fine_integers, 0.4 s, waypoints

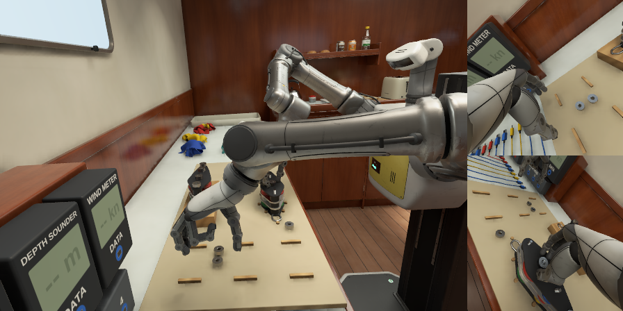R 499 44 917, -1 -2 -100, 86 51 -1, 31, tips 15 27 134, 26 74 135, 6 74 135, -11 43 71. L 661 371 935, 0 -1 -100, -100 0 0, 84, tips 10 -1 134, 25 -101 136, 7 -102 135, -11 -44 71. Base. Camera 593 818 1269, 3 -95 -32, -100 -1 -6
49944,4364,91735,15607,27220,-284,3084,1470,2715,13429,2605,7402,13530,640,7437,13514,-1100,4333,7105,66142,37122,93526,22253,-22145,87,8439,1040,-58,13397,2550,-10069,13555,662,-10165,13543,-1073,-4363,7107,0,0,0

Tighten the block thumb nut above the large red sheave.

50217,4272,91782,7456,30463,53,3096,1446,2671,13430,2605,7400,13528,641,7480,13494,-1099,4332,7114,66137,37108,93534,22253,-22141,78,8428,1038,-65,13398,2549,-10088,13553,657,-10111,13539,-1074,-4364,7024,-9,-9,-5
